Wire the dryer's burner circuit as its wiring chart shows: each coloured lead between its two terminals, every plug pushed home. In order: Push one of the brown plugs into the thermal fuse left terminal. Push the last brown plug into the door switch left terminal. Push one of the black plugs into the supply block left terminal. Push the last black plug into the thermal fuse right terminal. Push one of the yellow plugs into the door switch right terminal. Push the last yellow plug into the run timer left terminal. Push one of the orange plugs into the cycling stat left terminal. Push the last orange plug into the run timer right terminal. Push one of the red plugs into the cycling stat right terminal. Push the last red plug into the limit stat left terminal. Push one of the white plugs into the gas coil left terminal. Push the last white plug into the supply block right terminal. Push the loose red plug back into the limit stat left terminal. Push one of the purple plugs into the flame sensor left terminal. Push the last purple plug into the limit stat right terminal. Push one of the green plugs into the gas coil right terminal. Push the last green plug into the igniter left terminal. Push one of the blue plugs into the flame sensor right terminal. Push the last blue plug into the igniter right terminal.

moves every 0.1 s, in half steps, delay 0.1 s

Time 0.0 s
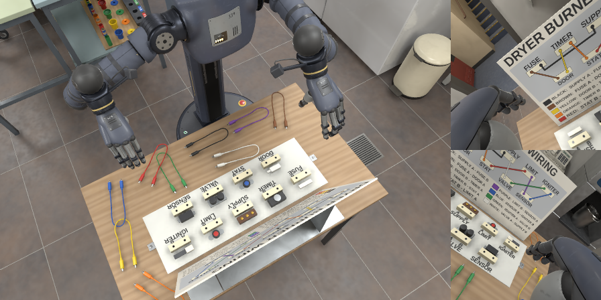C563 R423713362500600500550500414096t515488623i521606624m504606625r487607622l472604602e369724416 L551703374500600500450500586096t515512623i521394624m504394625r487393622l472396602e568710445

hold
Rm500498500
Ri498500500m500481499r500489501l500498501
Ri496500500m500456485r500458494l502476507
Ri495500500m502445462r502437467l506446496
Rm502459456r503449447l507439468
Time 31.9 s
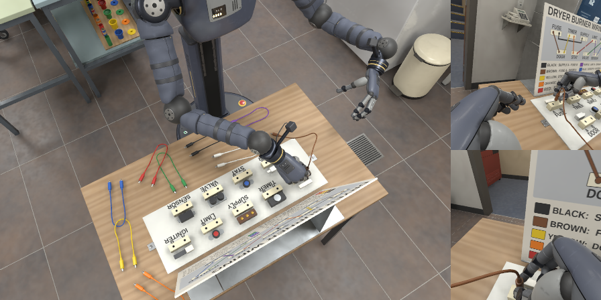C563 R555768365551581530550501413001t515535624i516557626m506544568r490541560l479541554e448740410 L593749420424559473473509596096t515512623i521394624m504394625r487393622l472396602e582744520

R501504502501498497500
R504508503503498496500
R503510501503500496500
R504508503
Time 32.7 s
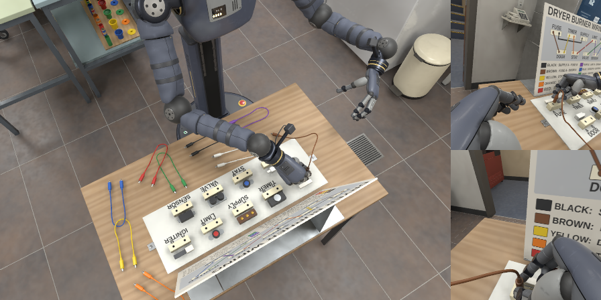C563 R556770365553579531551501414001t515535624i516557626m506544568r490541560l479541554e448741411 L593749420424559473473509596096t515512623i521394624m504394625r487393622l472396602e582744520

R500504500
R501506502
R501506502
R500506500
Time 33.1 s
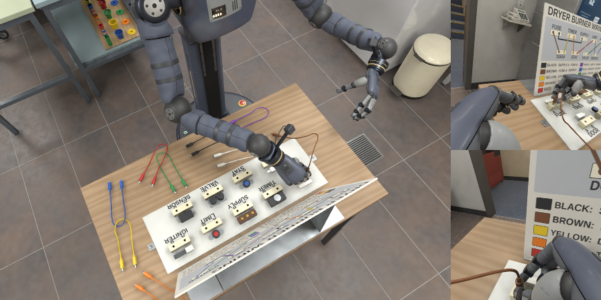C563 R556771366553579531550500414001t515535624i516557626m506544568r490541560l479541554e448741411 L593749420424559473473509596096t515512623i521394624m504394625r487393622l472396602e582744520

R500508500
R498510501
R498510501
R498512501t501507498
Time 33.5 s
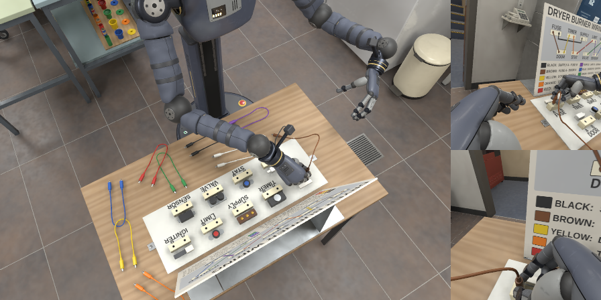C563 R556772366553579531550500414000t516536624i516557626m506544568r490541560l479541554e448741411 L593749420424559473473509596096t515512623i521394624m504394625r487393622l472396602e582744520

R500508500t501507498i501493498r500500499
Rt501507498i501492498m500500499r500501499
Rt500508498i501492497m500500498r500501498l500500499
hold
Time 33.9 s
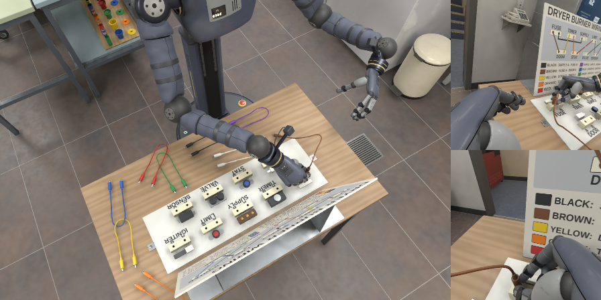C563 R555772365553579531550500414000t516537624i516556626m506544567r490542560l479541554e448741412 L593749420424559473473509596096t515512623i521394624m504394625r487393622l472396602e582744520

Rm500500498r499501498l500500498
Rt500507498
hold
hold
hold
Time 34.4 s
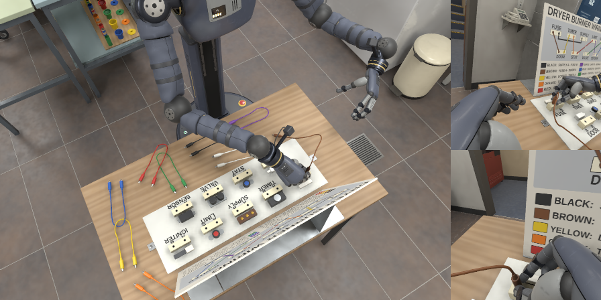C563 R555772365553579531550500414000t516537624i516556626m507544565r490543558l479541552e448741412 L593749420424559473473509596096t515512623i521394624m504394625r487393622l472396602e582744520

hold
hold
R500502500t501511497i502489497
Rt502521492i504480492m500500501r500500501l500500501
R499502498t503531485i506469484m500501500r500499500
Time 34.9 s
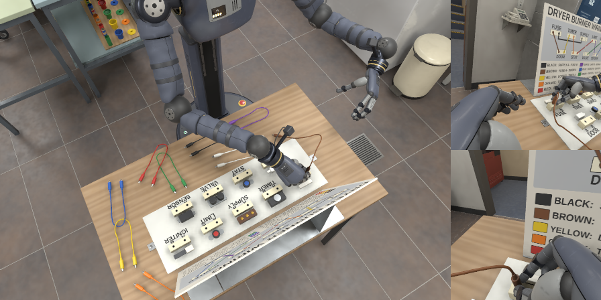C563 R555772365553579531550500414000t516538624i516555626m507544565r490543558l478541552e448741412 L593749420424559473473509596096t515512623i521394624m504394625r487393622l472396602e582744520

R498500496t504531484i507469483m500501499r500500499l500501499
Rt503521490i505476488
Rt503515493i504481491
Rt500499502i500499501m500498510r500498509l501497508
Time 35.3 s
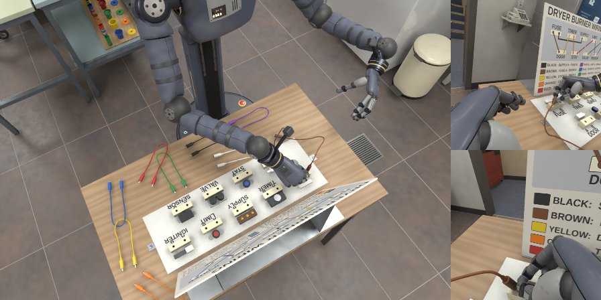C563 R555773365553579531551501414000t515543622i517551625m507545564r490542557l478542551e448741411 L594749420424559473473509596096t515512623i521394624m504394625r487393622l472396602e582744520

hold
Rt500501501
Rt502510497i502488496m500501501r500500501l500500501
Rt503523490i504475489m500500497r500500497l500501498
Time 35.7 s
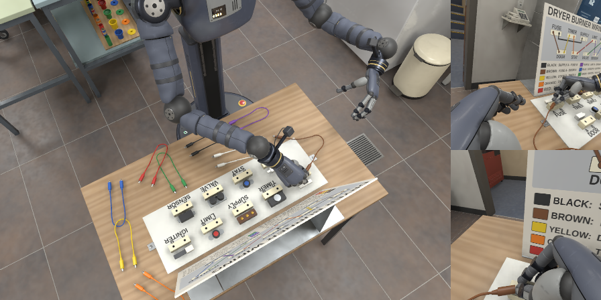C563 R555773365553579531551501414000t514541624i516552626m507543574r490540566l479539559e448741411 L593749420424559473473509596096t515512623i521394624m504394625r487393622l472396602e582744520

Rt505533483i507466481l501500497
Rt503523491i504478490m500500497r500500497l501501497
Rt502508498i500495498m500500497r500500497
Rt504505499i500497499m500501498r500501499l500501499
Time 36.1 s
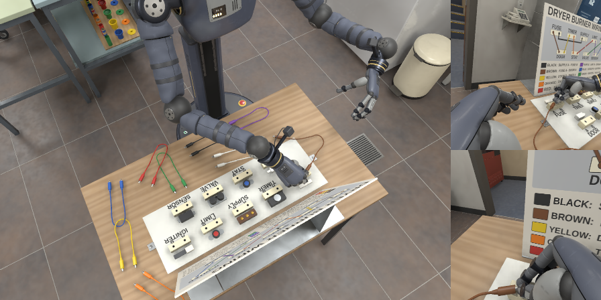C563 R555772365553579531551501414000t512541624i517550625m507543570r490540562l479540556e448741411 L593749420424559473473509596096t515512623i521394624m504394625r487393622l472396602e582744520

Rt504510497i501493497m500500501r500500501l500500501
Rt506531485i506470484m500500499r500501499l500500499
Rt506532484i507469483m500500497r500501497l500500498
Rt507534482i507467481m500500497
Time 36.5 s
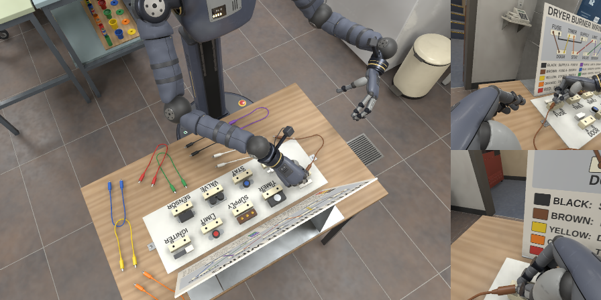C563 R555772365553579531551501414000t511544624i517550625m507544568r490541561l479540555e448741411 L593749420424559473473509596096t515512623i521394624m504394625r487393622l472396602e582744520

Rt508530485i506471484m500500497r500501497l500501498
Rt509529486m500500497r500501497l500501498
Rt507493504i498510504m500500499r500500499l500501499
Rm500499503r500499503l500499503
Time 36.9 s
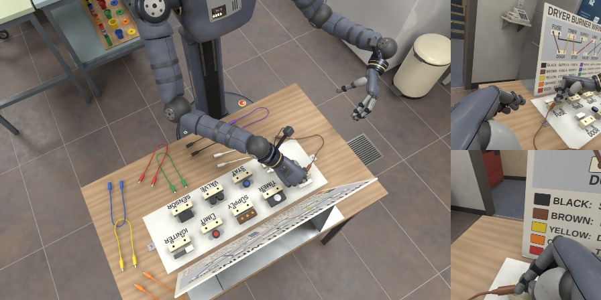C563 R555773365553579531551501414000t508551621i519539621m507545566r490542557l478541552e448741411 L593749420424559473473509596096t515512623i521394624m504394625r487393622l472396602e582744520

Rm500499505r500498506l501499505
Rm500499506r500499506l501499505
Rm500500505
Rm500500504r500500502l500499502
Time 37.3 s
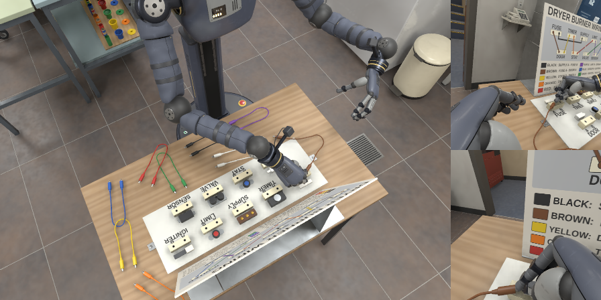C563 R555773365553579531551501414000t507548623i518544623m506544572r490541564l479539558e448741411 L593749420424559473473509596096t515512623i521394624m504394625r487393622l472396602e582744520

Rr500500502
hold
Rm500500501l500500501
hold
hold
hold
Rm500500501
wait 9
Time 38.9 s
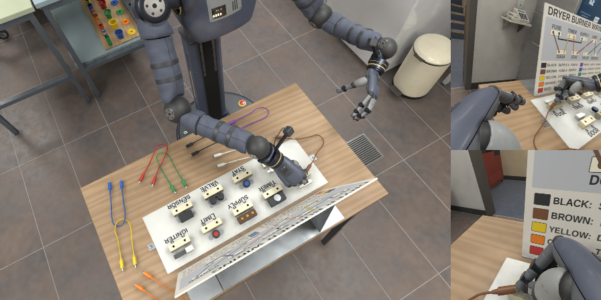C563 R555773365553579531551501414000t507548623i518544623m506544574r490541566l479539560e448741411 L593749420424559473473509596096t515512623i521394624m504394625r487393622l472396602e582744520

hold
hold
hold
hold
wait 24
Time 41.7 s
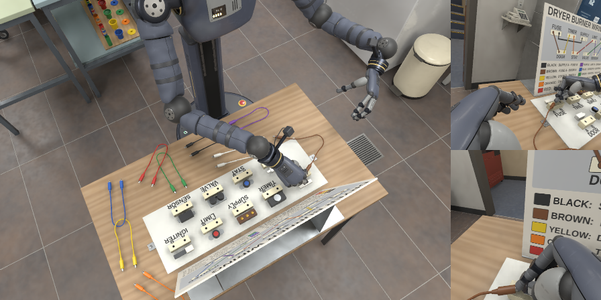C563 R555773365553579531551501414000t507548623i518544623m506544574r490541566l479539560e448741411 L593749420424559473473509596096t515512623i521394624m504394625r487393622l472396602e582744520

hold
hold
hold
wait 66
R503498507500496500500
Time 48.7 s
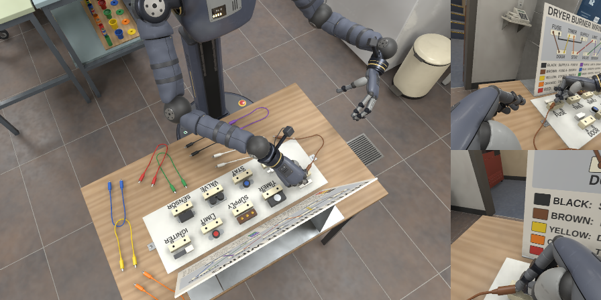C563 R555773365553579532551501414000t507548623i518544623m506544574r490541566l479539560e448741411 L593749420424559473473509596096t515512623i521394624m504394625r487393622l472396602e582744520

R508496512500492500500
R512494516500488500500
R513494523500484500500
R512496525500480500500
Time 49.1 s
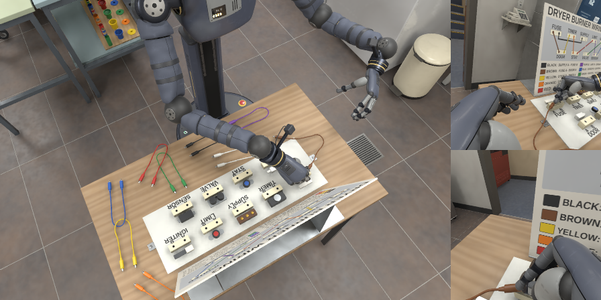C563 R557772369550579536558501418000t507548623i518544623m506544574r490541566l479539560e449740410 L593749420424559473473509596096t515512623i521394624m504394625r487393622l472396602e582744520

R512498525500480500500
R511500528500482500500e504492489
R510502531500482500500
R509502529500480500500
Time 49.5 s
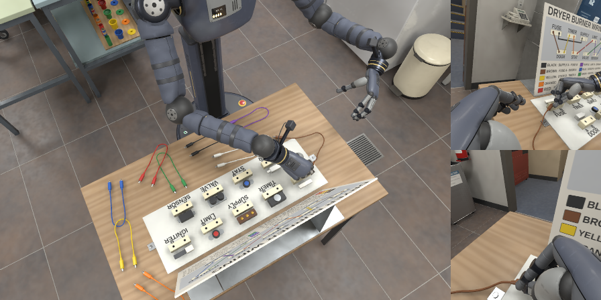C563 R559772375544579542569500427000t507548623i518544623m506544574r490541566l479539560e450739409 L593749420424559473473509596096t515512623i521394624m504394625r487393622l472396602e582744520

R513500527500480500500
R513500527500480500500
R511502528500482500500
R509506529500482500500
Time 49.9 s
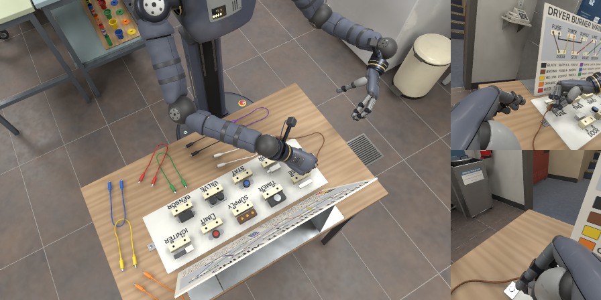C563 R562772381538579548578501438000t507548623i518544623m506544574r490541566l479539560e453738408 L594749420424559473473509596096t515512623i521394624m504394625r487393622l472396602e582744520

R508510527500484500500
R506514526500484500500
R505518524500486500500
R503516521500488500500
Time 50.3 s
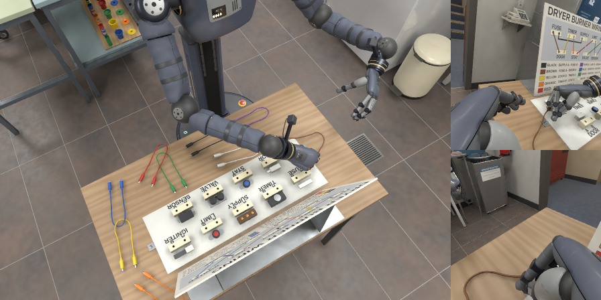C563 R563775387532579552585500447000t507548623i518544623m506544574r490541566l479539560e455738409 L594749420424559473473509596096t515512623i521394624m504394625r487393622l472396602e582744520

R504512518500490500500
R504510513500492500500
R503508510500494500500
hold
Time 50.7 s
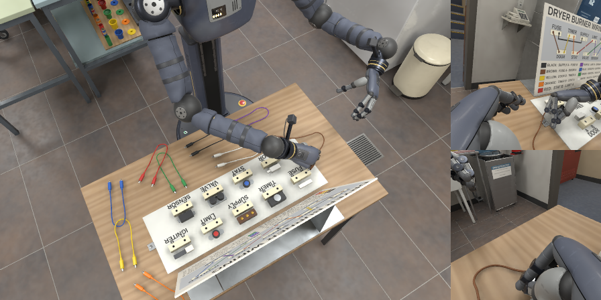C563 R564777390528579554588500453000t507548623i518544623m506544574r490541566l479539560e457738410 L594749420424559473473509596096t515512623i521394624m504394625r487393622l472396602e582744520

hold
hold
hold
hold
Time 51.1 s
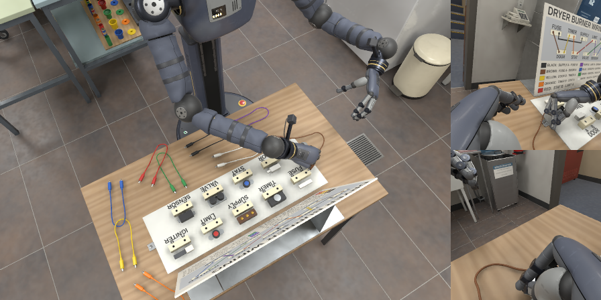C563 R564777390528579554588500453000t507548623i518544623m506544574r490541566l479539560e457738410 L593749420424559473473509596096t515512623i521394624m504394625r487393622l472396602e582744520

hold
hold
hold
hold
hold
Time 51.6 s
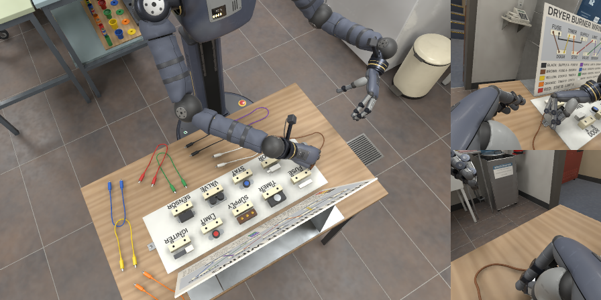C563 R564777390528579554588500453000t507548623i518544623m506544574r490541566l479539560e457738410 L593749420424559473473509596096t515512623i521394624m504394625r487393622l472396602e582744520

hold
hold
R500500500
hold
hold
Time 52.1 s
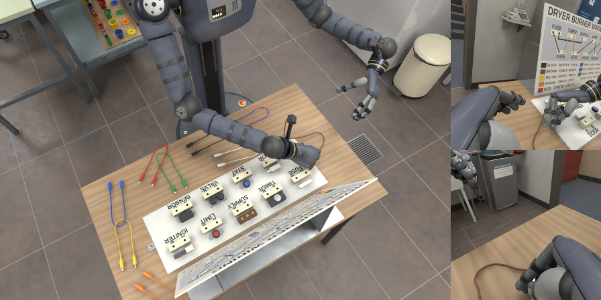C563 R564777390528579554588500453000t507548623i518544623m506544574r490541566l479539560e457738410 L593749420424559473473509596096t515512623i521394624m504394625r487393622l472396602e582744520

hold
hold
hold
hold
hold
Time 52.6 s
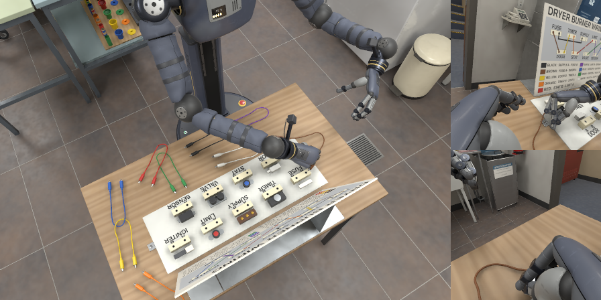C563 R564777390528579554588500453000t507548623i518544623m506544574r490541566l479539560e457738410 L593749420424559473473509596096t515512623i521394624m504394625r487393622l472396602e582744520

hold
hold
hold
hold
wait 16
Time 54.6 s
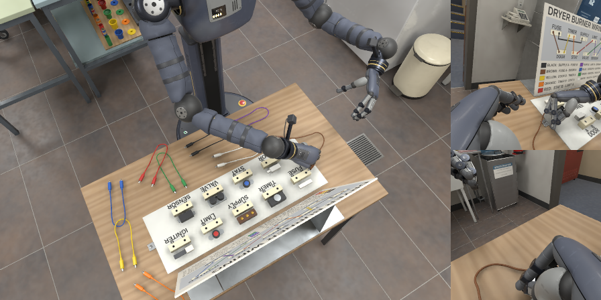C563 R564777390528579554588500453000t507548623i518544623m506544574r490541566l479539560e457738410 L593749420424559473473509596096t515512623i521394624m504394625r487393622l472396602e582744520

hold
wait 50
R501490502495500503500t508494502i499508503
R501480502488500508500t508488502i498514503
R502470504481500511500t507482502i498518503
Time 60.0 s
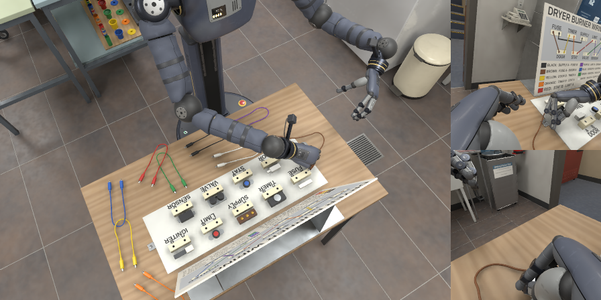C563 R564776390527581552588500453000t508548622i518544623m506544574r490541566l479539560e457737409 L594749419424559473473509596096t515512623i521394624m504394625r487393622l472396602e582744520

R500464504476500514500t506481502i497521502
R501458506474500515500
R503460505474502515500t502493500
R504470503472502516500
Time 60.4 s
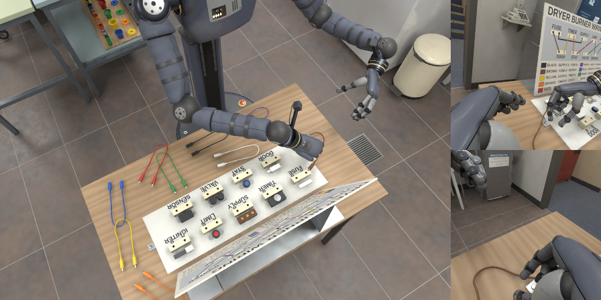C563 R564769391519591537588501453010t514529624i515564625m507544574r490541566l479539560e457734406 L593749420424559473473509596096t515512623i521394624m504394625r487393622l472396602e582744520

R506480499472500516500t501499500
R507488497474500515500i500501500
R509494496474500515500
R508496494472502516500
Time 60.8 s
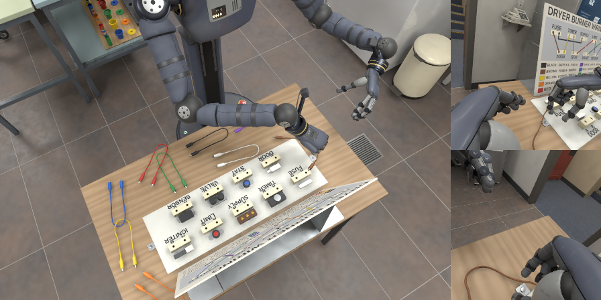C563 R565765389507599515587501452013t515527624i515566625m507544574r490541566l479539560e461730404 L593749420424559473473509596096t515512623i521394624m504394625r487393622l472396602e582744520

R506498495472502516500
R506498495474500515500
R505498493475500517500
R508496494472500516500
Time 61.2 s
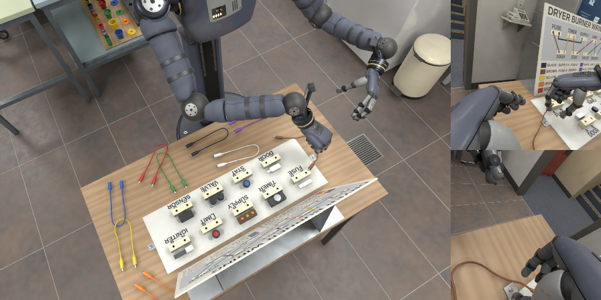C563 R566765387497600498587501451013t515527624i515566625m507544574r490541566l479539560e467727404 L593749420424559473473509596096t515512623i521394624m504394625r487393622l472396602e582744520

R508498494472502516500
R507498497472502516500
R506496495472500516500
R506498495474500515500e529478504
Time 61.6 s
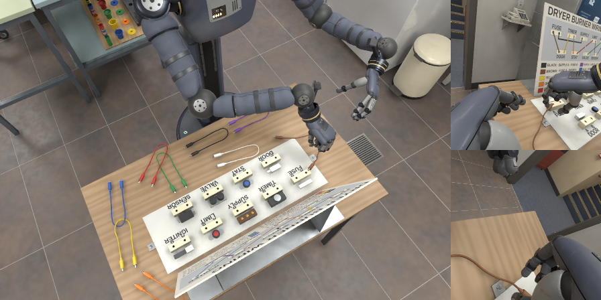C563 R567764385486596477586501450013t515527624i515566625m507544574r490541566l479539560e473724405 L594749420424559473473509596096t515512623i521394624m504394625r487393622l472396602e582744520

R505500493474502515500e529472500
R501506493472502516500e528470498
R497512493472500516500e525472497
R496512491474500515500e525474501
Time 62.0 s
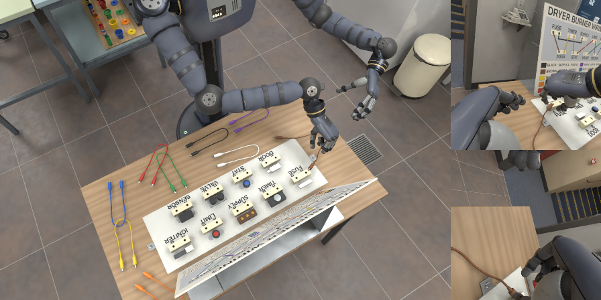C563 R567765383474587459586501449013t515527624i515566625m507544574r490541566l479539560e479718405 L594749420424559473473509596096t515512623i521394624m504394625r487393622l472396602e582744520

R495512489474502515500
R496512491474502515500
R496512491474500515500
R496510491476500514500
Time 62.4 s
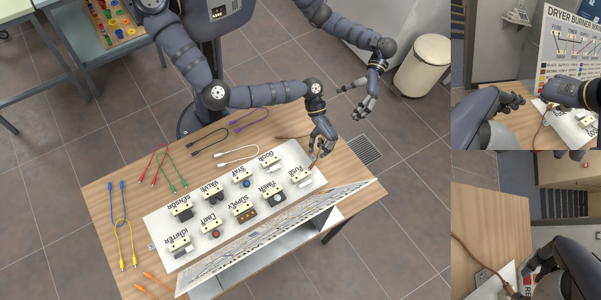C563 R566767380464573441585500448013t515527624i515566625m507544574r490541566l479539560e484716408 L594749420424559473473509596096t515512623i521394624m504394625r487393622l472396602e582743520

R496508491479500512500
R497506495485500510500
R498504496490500507500
R497502499495500503500
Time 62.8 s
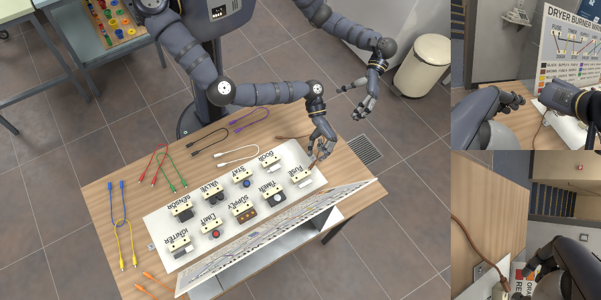C563 R565768378459563434585500448013t515527624i515566625m507544574r490541566l479539560e487716411 L594749420424559473473509596096t515512623i521394624m504394625r487393622l472396602e582743520

hold
hold
R500500500
hold
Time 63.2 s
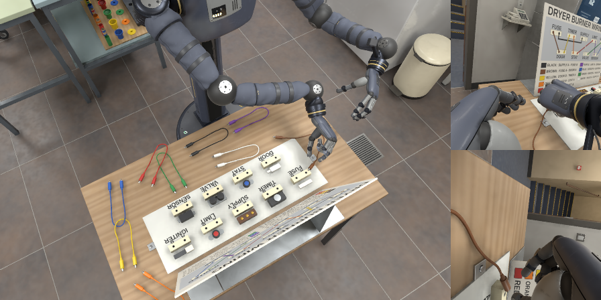C563 R565768378459561433585500448013t515527624i515566625m507544574r490541566l479539560e487717411 L593749420424559473473509596096t515512623i521394624m504394625r487393622l472396602e582743520

R502508495497502504500
R499516489493504508500
R498520487491506509500
R498518487490504507500
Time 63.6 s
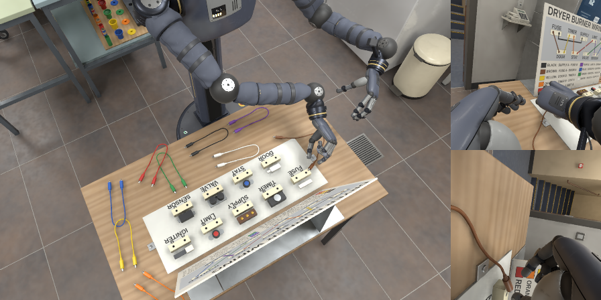C563 R565771376454557432584501445013t515527624i515566625m507544574r490541566l479539560e490717415 L594749420424559473473509596096t515512623i521394624m504394625r487393622l472396602e582743520

R498516487492504506500
R497514488494504505500
R497514495
R498514496
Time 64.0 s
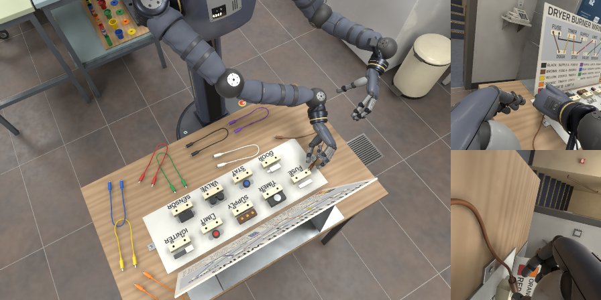C563 R564774374451552430582502443013t515527624i515566625m507544574r490541566l479539560e493718419 L594749420424559473473509596096t515512623i521394624m504394625r487393622l472396602e582743520

R498514496
R498512496
hold
hold
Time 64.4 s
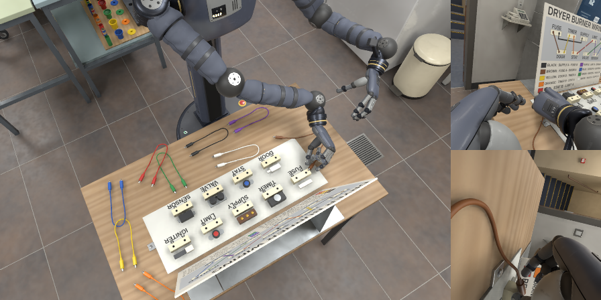C563 R564776373451552430582502443013t515527624i515566625m507544574r490541566l479539560e493719421 L594749420424559473473509596096t515512623i521394624m504394625r487393622l472396602e582743520

R500500500
hold
Rt500505500i500496500
hold
R498500501t500505500i500495500
Rt500505500i500495500
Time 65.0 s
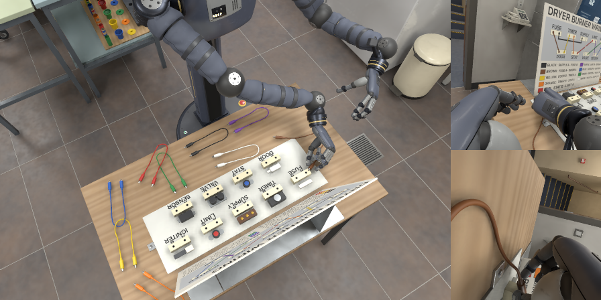C563 R564776373451552430582502443006t515532624i515562625m507544574r490541566l479539560e493719421 L594749420424559473473509596096t515512623i521394624m504394625r487393622l472396602e582743520

R498502501t500504500i501495500
Rt500504500i501495500
Rt500501500i500498500
Rt500505498i500496498m500500499r500500499l500500499
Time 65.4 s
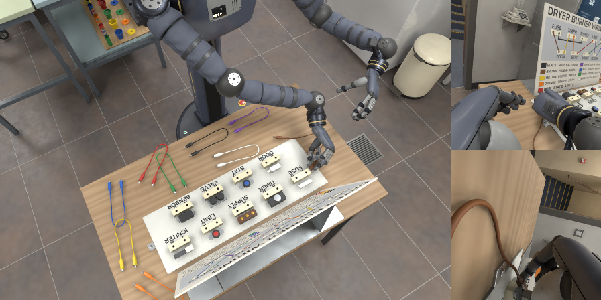C563 R564777373451552430582502443002t515534625i516559626m507544574r490541566l479539560e493719421 L594749420424559473473509596096t515512623i521394624m504394625r487393622l472396602e582743520

Rt501508497i501493497m500500497r500500497l500500497
Rl501500497
Ri501493498m500500497r500500497
Rm500500497r500500497l501501497
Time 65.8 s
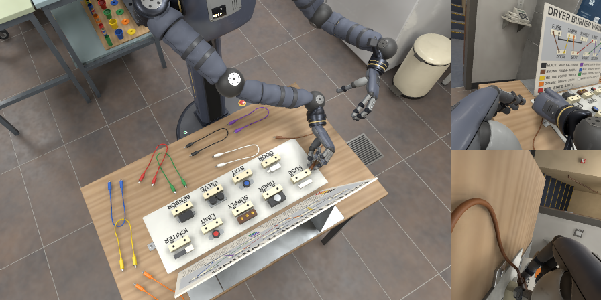C563 R564777373451552430582502443000t515536624i516558625m507544571r490541563l479539557e493719421 L594749420424559473473509596096t515512623i521394624m504394625r487393622l472396602e582743520

Rm500500497
Rm500500497r500500497
Rm500500497r500501497l500501498
hold
Rm500500497
hold
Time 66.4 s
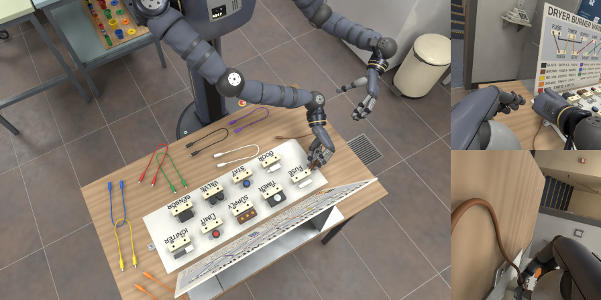C563 R564777373451552430582502443001t515535624i516558625m507544566r490541558l479541553e493719421 L594749420424559473473509596096t515512623i521394624m504394625r487393622l472396602e582743520

Rr500501499l500501499
R500498500t501509497i502491497
R498494501t501515495i502485495
R498490501t502517495i503483494m500500499r500501499
R499488498l500500499
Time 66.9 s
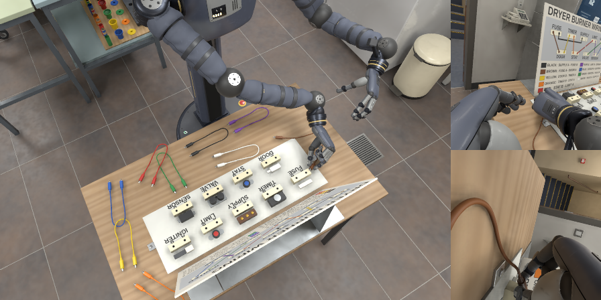C563 R564776373451552430582502443000t515536624i516557625m507544565r490542558l479542552e492719420 L594749420424559473473509596096t515512623i521394624m504394625r487393622l472396602e582743520

R502486499m500501499r499501498
R501486502t502516494m500501499
R499486503
hold
